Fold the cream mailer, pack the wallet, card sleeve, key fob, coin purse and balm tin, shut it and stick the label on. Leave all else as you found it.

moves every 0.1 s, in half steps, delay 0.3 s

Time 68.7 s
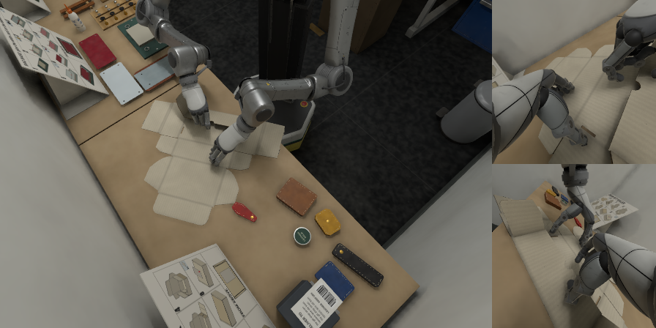C566 R454707383505598482529482406026t515522621i517581623m506547580r489543571e399675489 L473709355487599510577503564103t509507633i525388635m507388635r489387631e569687410

hold
Rt501504502
hold
Lm500507502
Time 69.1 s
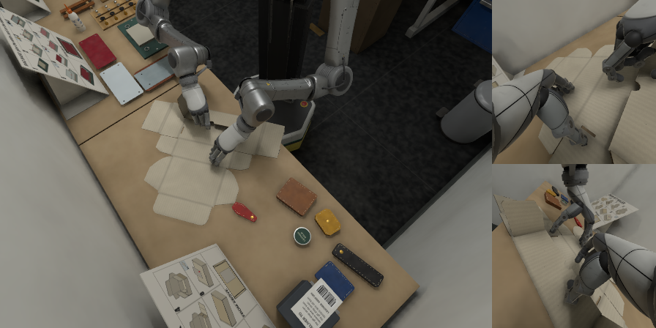C566 R454707383505598482529481406026t515522621i517581623m506547580r489543571e399675489 L473709355487599510577503564103t509507633i525388635m507388635r489387631e569687410

Rt500504502
Rt500503502
hold
hold
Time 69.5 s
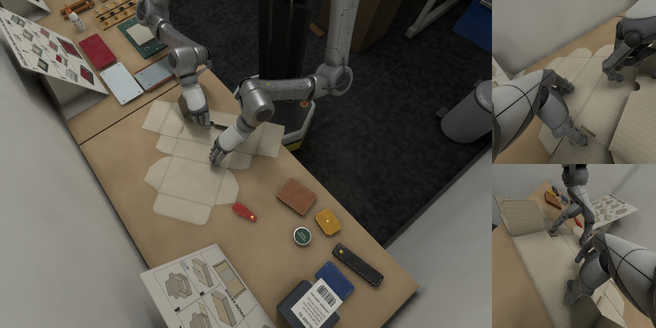C566 R454707383505598482529481406026t515522621i517581623m506547580r489543571e399675489 L473709355487599510577503564103t509507633i525388635m507388635r489387631e569687410

R504516496
hold
Rt500502502 Lm500506502
hold
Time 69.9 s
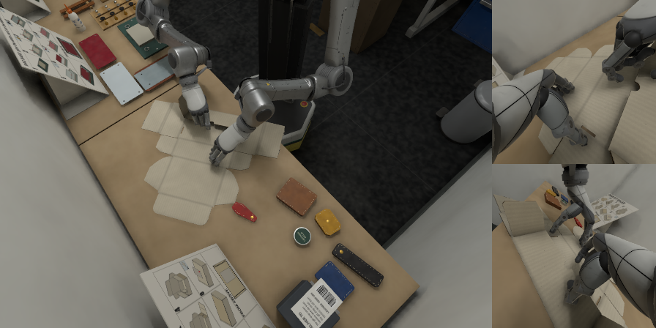C566 R454707383505598482529481406026t515522621i517581623m506547580r489543571e399675489 L473709355487599510577503564103t509507633i525388635m507388635r489387631e569687410

hold
hold
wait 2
Rt500502502
hold
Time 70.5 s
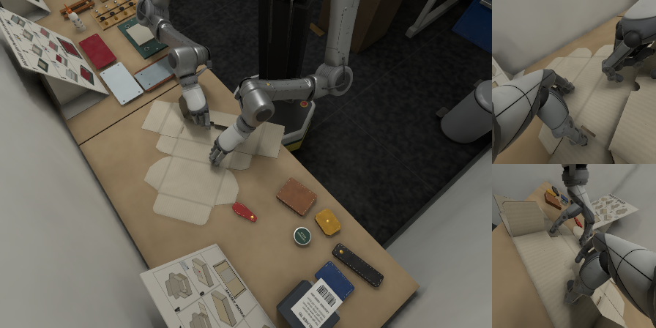C566 R454707383505598482529481406027t515521621i517581623m506547580r489543571e399675489 L473709355487599510577503564103t509507633i525388635m507388635r489387631e569687410

Rt500501502
Lm500505502
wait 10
Lm499504503
Rt500501502
hold
R502500506494504498500
R497474518484508495500 Lm500504502
R498460532476514493500t500500502
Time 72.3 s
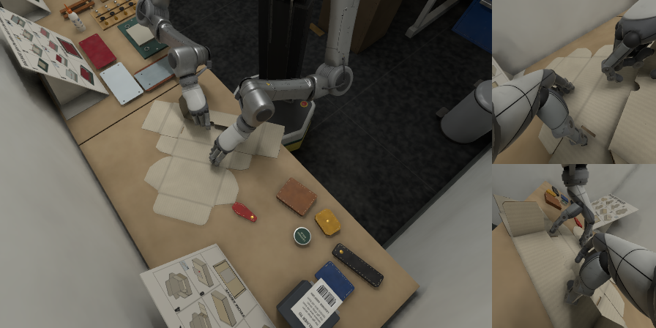C566 R454707382505598482529481406027t515521621i517581623m506547580r489543571e399675489 L473709356487599510577504564103t509506633i525388635m506388636r489387631e569687410

R502458546472520493500t500498501
R509472555472522495500e551554593 Lm499503501
R513484557472520497500
R513498555476514497500
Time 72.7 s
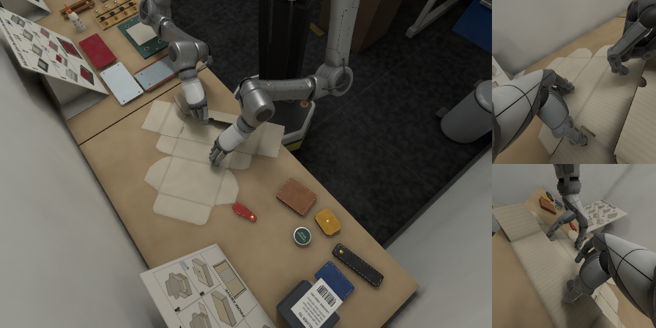C566 R454701386507595471522470407026t515522623i517581623m506547580r489543571e403682501 L473709355487599510577504564103t509507633i525388635m507388636r489387631e570688410

R511510555482512497500t500499499
R510514541488508499500
hold
hold
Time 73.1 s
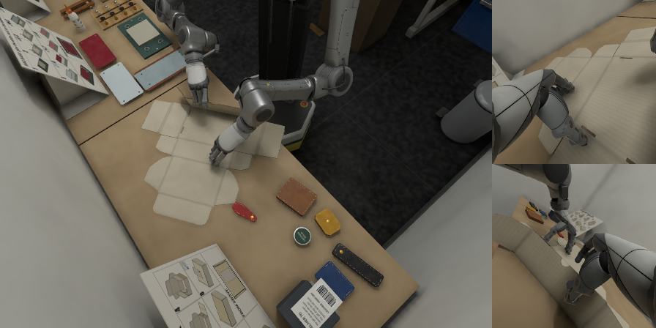C566 R456698397505588454510453412027t515521623i517581623m506547580r489543571e414691520 L473709355487599511577503564103t509507633i525388635m507387635r489387631e569687410

hold
hold
hold
hold
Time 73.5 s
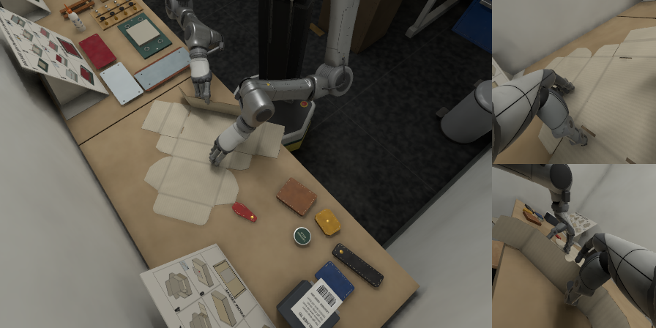C566 R456699401504587450507450414028t515520622i517581623m506547580r489543571e418692524 L473710355487599511577503564103t509507633i525388635m507388635r489387631e569687410

Lm499503503
hold
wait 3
Lm499502502
hold
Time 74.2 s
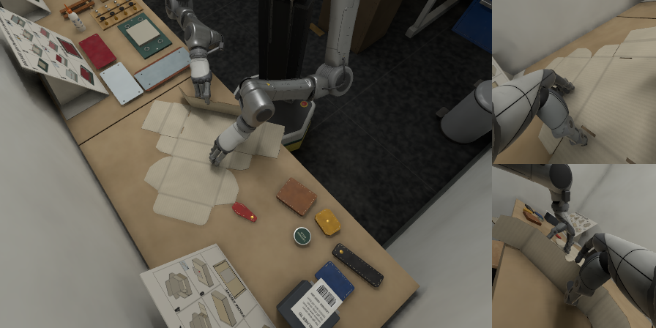C566 R456699401504587450507450414028t515520622i517581623m506547580r489543571e418692524 L473709355487599510577504564103t509507633i525388635m506388636r489387631e569687410

hold
hold
hold
hold
Lm499502501
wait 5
Lm499502502
hold
hold
Lm499501502
hold
hold
hold
hold
Lm499501503
hold
hold
hold
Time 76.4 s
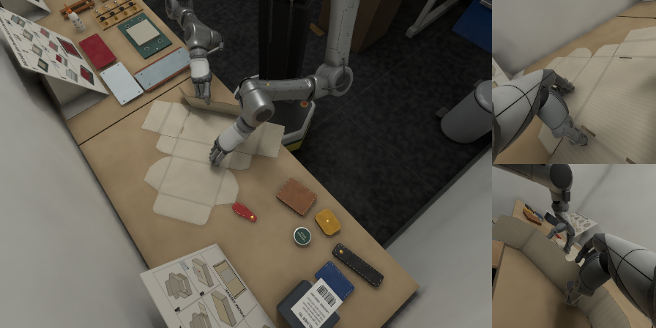C566 R456699401504587450507450414028t515520622i517581623m506547580r489543571e418692524 L473709355487599511577503564103t509507633i525388635m506387635r489387631e569687410

hold
Lm499501501
hold
hold
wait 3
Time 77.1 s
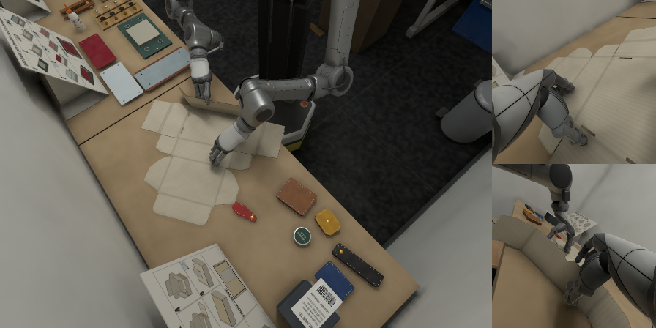C566 R456699401504587450507450414028t515520622i517581623m506547580r489543571e418692524 L473709355487599511577503564103t509506633i525388635m506387635r489387631e569687410

hold
hold
hold
hold
hold
hold
hold
hold
hold
L504530504
hold
hold
hold
hold
hold
hold
hold
hold
hold
hold
Lm500500501
hold
hold
hold
hold
Lm499501502
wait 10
Lm499501503
hold
hold
hold
hold
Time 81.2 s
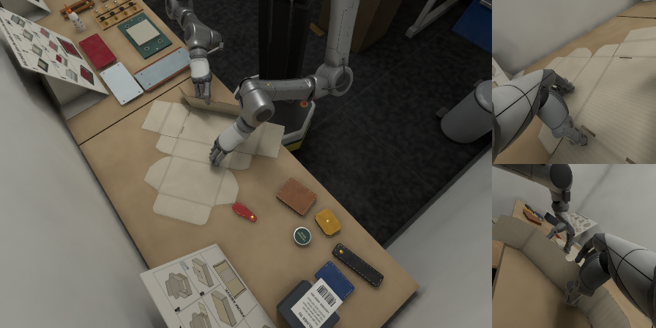C566 R457699401504587450507450414028t515520622i517581623m506547580r489543571e418692524 L473709355487599510577504564103t509506633i525388635m507387636r489387631e569687410

Lm499500501
hold
hold
hold
hold
hold
hold
hold
hold
hold
hold
hold
hold
hold
hold
Lm499500501
hold
hold
hold
hold
hold
hold
hold
hold
Lm499501502
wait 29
Lm499501503
hold
hold
hold
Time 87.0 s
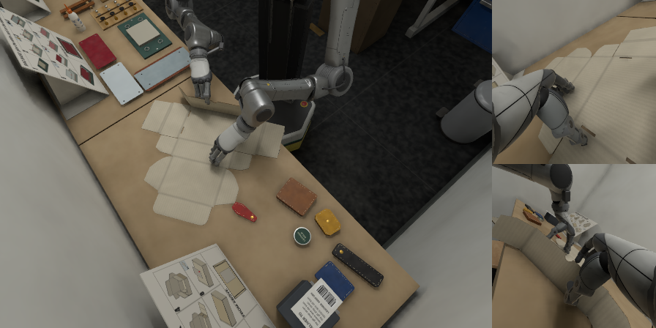C566 R456699401504587450507450414028t515520622i517581623m506547580r489543571e418692524 L473709355487599511577503564103t509506633i525388635m506387635r489387631e569687410

Lm499501501
hold
hold
hold
hold
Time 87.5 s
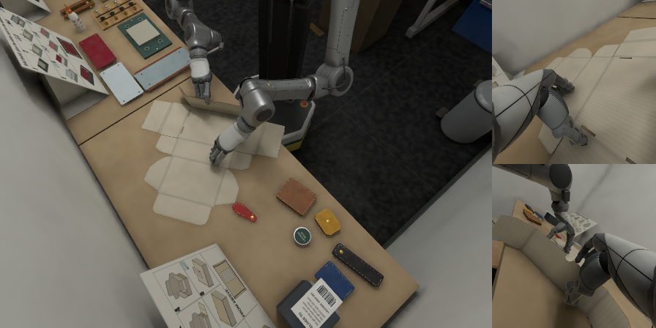C566 R456699401504587450507450414028t515520622i517581623m506547580r489543571e418692524 L473709356487599510577504564103t509506633i525388635m506387636r489387631e570687410

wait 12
R490500498514500501500 Lm499500501
R478500497528500501500
R470498496534500502500 Lm499501501
R474500499536500502500
R486504505538500504500
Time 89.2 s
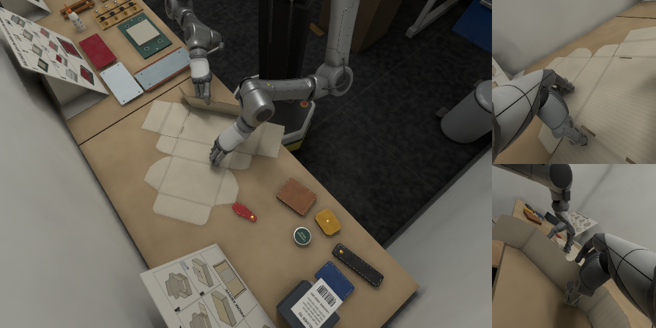C566 R456699401504588453507453412028t515520622i517581623m506547580r489543571e416691523 L473709356487599511577503564103t509506633i525388635m506387635r489387631e569687410

R499508514536500504500
R507506520524500501500
R509502522
R507498524
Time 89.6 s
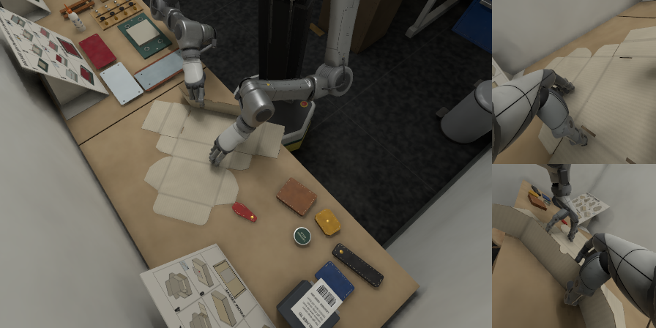C566 R451700403502598479508479403028t515520622i517581623m506547580r489543571e404683508 L473710355487599511577503564103t509507633i525388635m506387635r489387631e569687410

R507498522
R505498514
Lm499501502
Ri500497500
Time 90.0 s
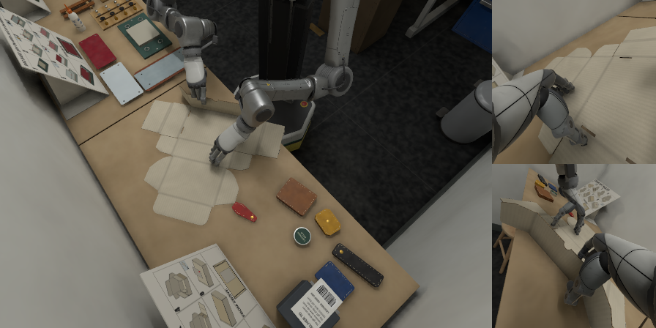C566 R452701407501599486508486401028t515520622i517582623m506547580r489543571e403683509 L473710355487599511577503564103t509507633i525388635m506387635r489387631e569687410

hold
Ri500496500
Ri501496499 Lm499500503
Ri501496499
Ri501495499
hold
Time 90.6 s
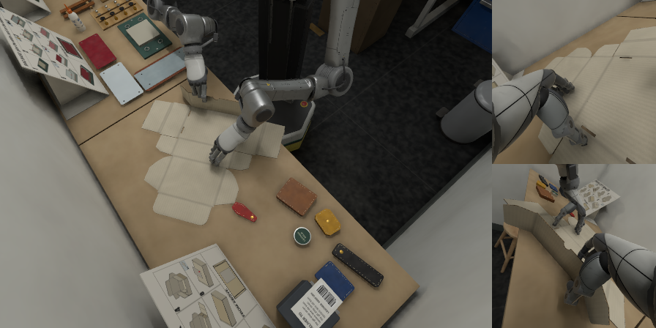C566 R453700409502599486508486401029t515520622i516583624m506547580r489543571e404683510 L473709355487599511577503563103t509507633i525388635m507387635r489387631e569687410

hold
hold
Lm498500501
Ri501495499
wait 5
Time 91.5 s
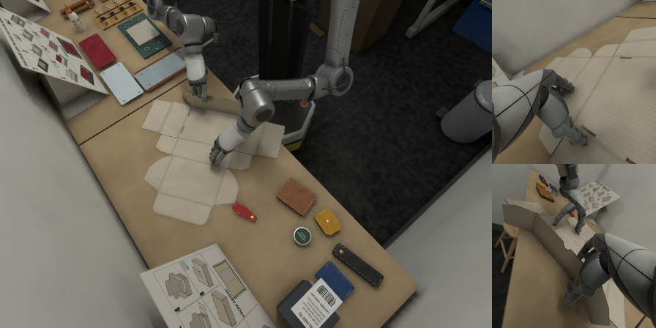C566 R453700409502599486508486401028t515520622i517582624m506547580r489543571e404683510 L473709355487599511577503563103t509507633i525388635m506387635r489387631e569687410

hold
Ri500495499 Lm498500501
hold
hold
hold
hold
hold
hold
Ri500496499
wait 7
Ri500497498
hold
Lm498499502
hold
Ri500496500
hold
hold
hold
hold
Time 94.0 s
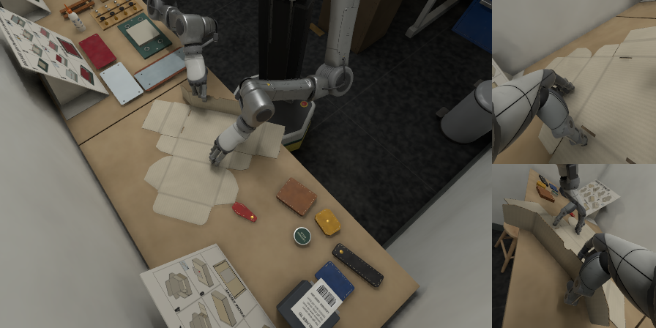C566 R453700409502599486508486401028t515520622i517581623m506547580r489543571e404683510 L473709355487599511577503563103t509507633i525388635m506387635r489387631e569687410

hold
Ri500497500
hold
hold
hold
Ri500497499
hold
Lm498499501
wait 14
R498502496
R497500482494502500500
R494494470486500499500
R490466469488494499500i499500500e479482483
R489440475494484500500i500502501 L504530504506502496500
R493432484498474500500 L504530504506508496500
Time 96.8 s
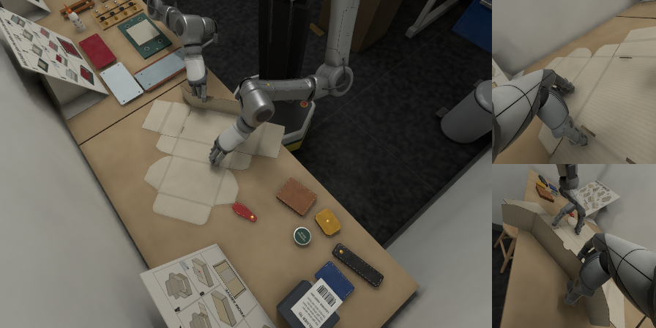C566 R452700407502599484508484402027t515520622i517580623m506547580r489543571e404684510 L473709356487599511577503563103t509507633i525388635m506387635r489387631e569687410

R491444490500466500500i500502500 L506530504506516496500m499499502
R467472476502462500500 L508530502506522496500
R442496457502462500500 L506530504506524496500
R425508444500462498500 L504530504508524496500
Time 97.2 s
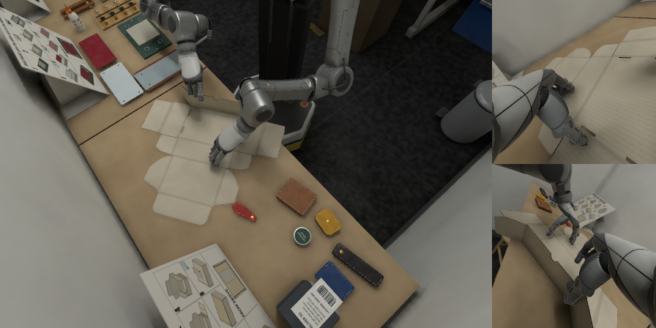C566 R451689402504598479520479404028t515520622i517581624m506547580r489543571e393674504 L473709356488599511579503561103t509507633i525388635m504387635r489387631e570687409

R423512444500462498500 L504528506508522496500
R423516444500462498500 Lm505500502
R423524444500462498500 L502528508506506494500m506501502
R423532446500464498500e485444447 L502528506506502494500m505502502
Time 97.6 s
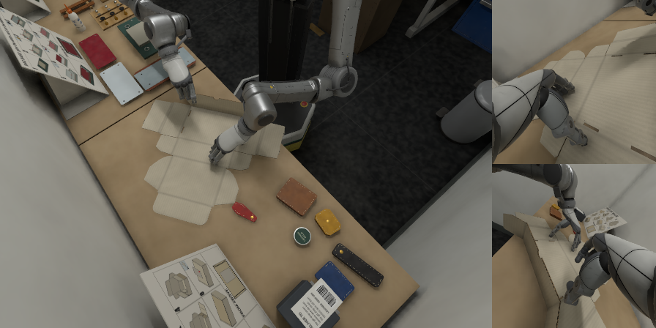C566 R442688395508598482543480412028t515520622i517582623m506547580r489543571e383660501 L474709355489599511586504551104t509507633i525388635m502386635r488387631e572685406

R427538446500464500500e503472438 Lm505503502
R434548453500464500500 L502528508m505503502
R446558461500464500500 Lm506504502
R465558478500470500500
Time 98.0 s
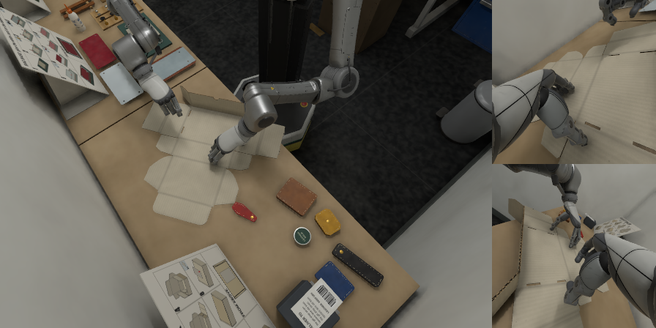C566 R426693384513598485564480426028t515520622i517582623m506547580r489543571e376644492 L474710355490599511587503549104t509507633i525388635m504385635r489387631e573684405

R484548493500478500500
R494528502500488502500 Lm505505502
R500512502
Lm504506502
